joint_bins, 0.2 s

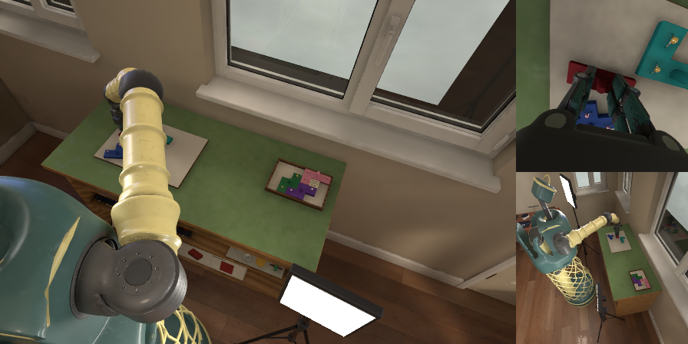R joints 93 -18 30 51 -40 -49 63, 834 224 51, 0 0 -100, -26 -97 0, 31. Torso joints 832. Base. Camera -85 -411 1200, 57 3 -82, 13 -99 6

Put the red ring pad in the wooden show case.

128 128 128 128 128 128 128 0 128 128 128 128
